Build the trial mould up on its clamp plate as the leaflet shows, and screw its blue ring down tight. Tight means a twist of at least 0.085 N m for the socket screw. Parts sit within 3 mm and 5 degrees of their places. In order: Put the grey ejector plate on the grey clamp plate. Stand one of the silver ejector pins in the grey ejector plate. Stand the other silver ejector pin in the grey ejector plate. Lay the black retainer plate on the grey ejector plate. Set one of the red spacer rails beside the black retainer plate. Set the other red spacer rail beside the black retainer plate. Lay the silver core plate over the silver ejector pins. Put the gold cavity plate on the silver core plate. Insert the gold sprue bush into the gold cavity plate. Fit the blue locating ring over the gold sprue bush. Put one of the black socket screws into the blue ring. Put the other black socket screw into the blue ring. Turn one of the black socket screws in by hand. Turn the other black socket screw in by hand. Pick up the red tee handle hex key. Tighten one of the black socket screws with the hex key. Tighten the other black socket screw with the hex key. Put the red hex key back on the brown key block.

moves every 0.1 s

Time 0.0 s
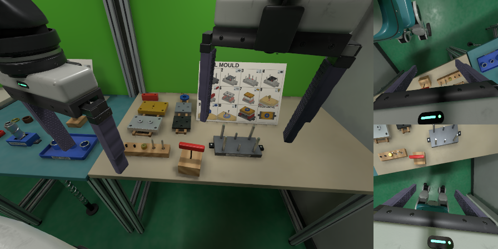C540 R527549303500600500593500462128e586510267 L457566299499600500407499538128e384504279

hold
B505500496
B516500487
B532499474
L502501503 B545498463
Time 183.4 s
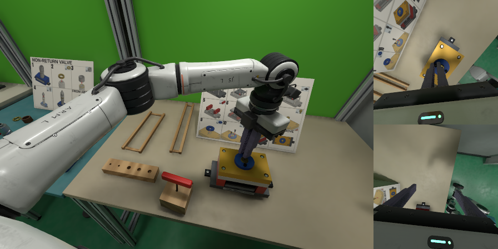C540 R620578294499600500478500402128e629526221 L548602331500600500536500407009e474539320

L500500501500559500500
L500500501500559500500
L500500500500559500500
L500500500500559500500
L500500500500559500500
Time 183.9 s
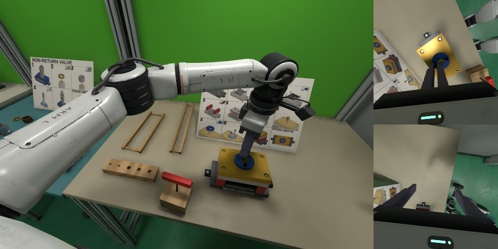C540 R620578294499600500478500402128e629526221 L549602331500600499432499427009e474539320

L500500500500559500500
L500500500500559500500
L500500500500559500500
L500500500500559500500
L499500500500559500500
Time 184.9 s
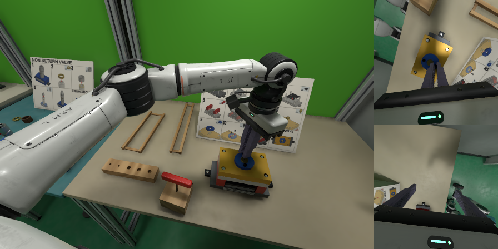C540 R620578294499600500478500402128e629526221 L548603330499600500470500595009e474540320

L499499500500516500500
hold
hold
L499500500500499500515
L499500500500497500509
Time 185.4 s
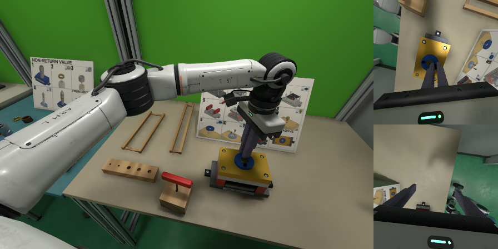C540 R620578294499600500478500402128e629526221 L548603330500600500478500598009e474540321

L499500500500491501500
L499500500500483501500
L499500500500466501500
L500500500500450500500
L501500500500443500500
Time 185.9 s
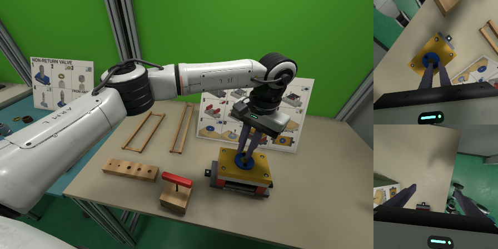C540 R620578294499600500478500402128e630526221 L549603330499600500426500568018e474540320

L501500500500441500500
L500500499500441500500
L500500500500441500500
L500499500500441500500
L500499500500442500500
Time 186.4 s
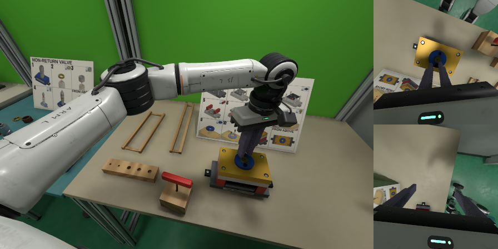C540 R620578294499600500478500402128e629526221 L549602331500600499407499464018e474539320

L500500500500442500500
L500500500500441500500
L500500500500441500500
L500500500500442500500
L500500500500442500500
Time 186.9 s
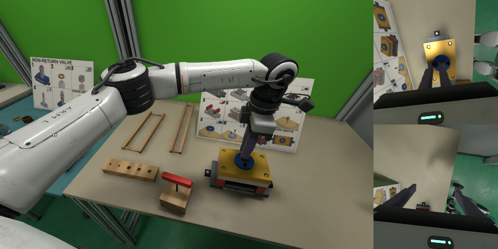C540 R620578294499600500478500402128e629526221 L549602331500600499490499401018e474539320

L500500500500441500500
L500500500500441500500
L500500500500442500500
L500500501500442500500
L500500501501441500500
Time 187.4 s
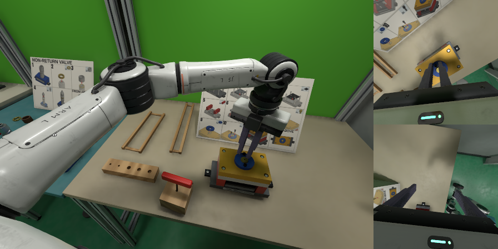C540 R620578294499600500478500402128e629526221 L548602331501600500584499446018e474539320

L500500500501441500500
L500500500500441500500
L500500500500441500500
L500500500500442500500
L500500500500442500500
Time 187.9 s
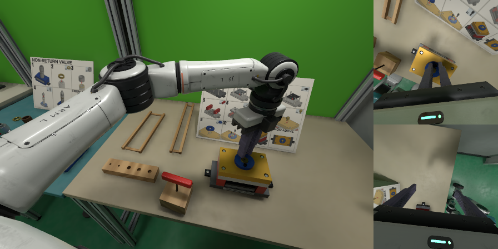C540 R620578294499600500478500402128e629526221 L548602331500600501586499551018e474538320

L500500500500444500482e500503500
L500500500500455500500
L500500499500469500500
L500500500500489500500
L499500500500508500500
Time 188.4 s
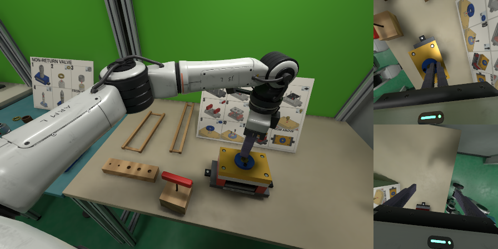C540 R620577294499600500478500402128e629526221 L548602330500600501546499589008e474538320

L499500500500531500500
L499500500500549500500
L499500500500556500500
L499500500500557500500
L499500500500557501500
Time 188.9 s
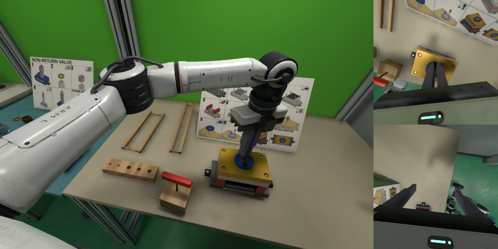C540 R620577294499600500478500402128e629526221 L548602331501600500599499516008e474539320

L499500500500557501500
L499500500500557500500
L500500500500557500500
L500500500500558500500
L500500500500558500500
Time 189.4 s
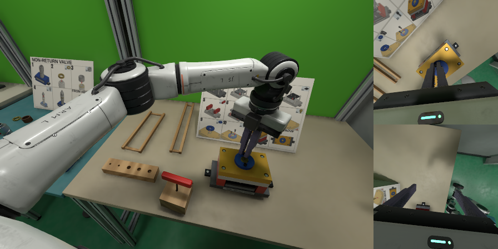C540 R620577294499600500478500402128e629526221 L548602331501600500561499420008e474539320

L500500500500557500500
L500500500500557500500
L500500500500557500500
L500500500500557500500
L500500500500558500500
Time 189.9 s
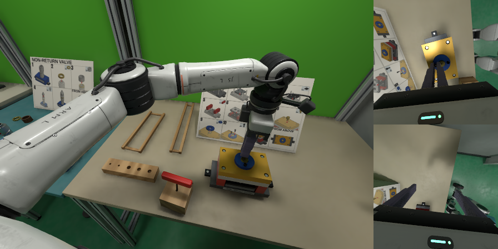C540 R620577294499600500478500402128e629526221 L549602331500600499459499409008e474539320

L500500500500558500500
L500500500500557500500
L500500500500557500500
L500500500500557500500
L500500500500557500500
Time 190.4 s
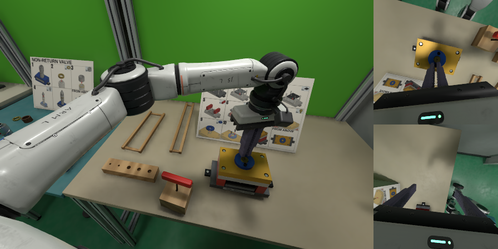C540 R620577294499600500478500402128e629526221 L549602330500600499400500494008e474540320

L500500500500558500500
L500500501500558500500
L500500500500557500500
L500499500500555500500
L500499500500544500500
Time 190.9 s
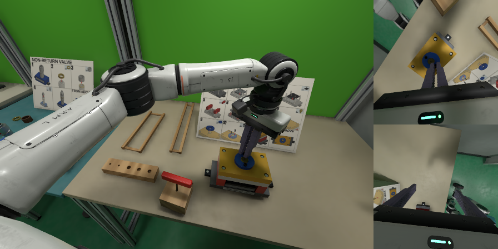C540 R620577294499600500478500402128e629526221 L549602330499600500445500583008e474540320

L500500500500531500500
L500500500500517500500
hold
hold
L500500500500498500514
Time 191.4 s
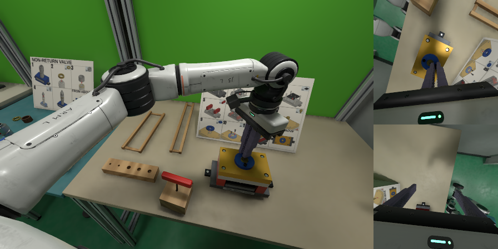C540 R620577294499600500478500402128e629526221 L548602330499600500464500593008e474540320

L500500500500496500510
L500499500500492500500
L500499500500484500500
L499500500500467500500
L499500500500450500500
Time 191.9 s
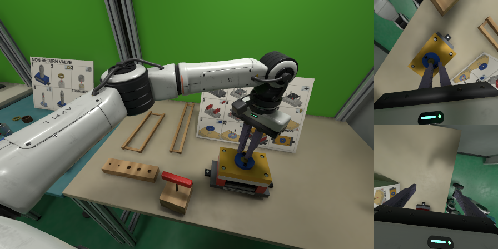C540 R620577294499600500478500402128e629526221 L548602330499600500431500572018e474540320

L500500500500443500500
L501500500500442500500
L501500500500441500500
L500500500500441500500
L500500500500442500500
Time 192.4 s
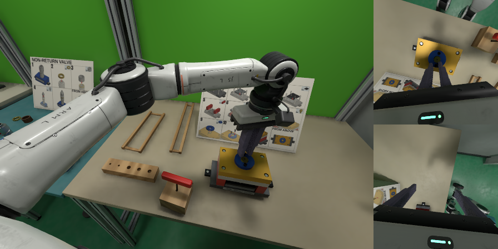C540 R620577294499600500478500402128e629526221 L549602331500600499404499471018e474539320

L500500500500442500500
L500500499500441500500
L500500499500441500500
L500500500500442500500
L499500500500442500500
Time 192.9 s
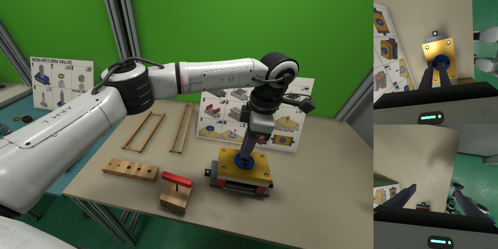C540 R620577294499600500478500402128e629526221 L549602331500600499483499401018e474539320

L499500500500441500500
L499500500500441500500
L500500500500441500500
L501500500500442500500
L501500500500442500500
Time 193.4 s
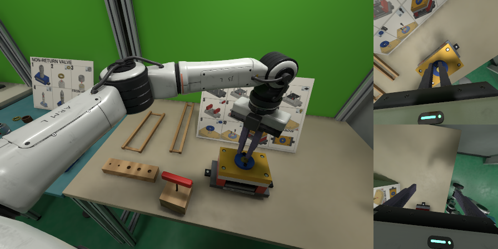C540 R620577294499600500478500402128e629526221 L548602331501600500580499441018e474539320

L500500500500441500500
L500500501500441500500
L500500501500442500500
L500500500500442501500
L500500500500441501500
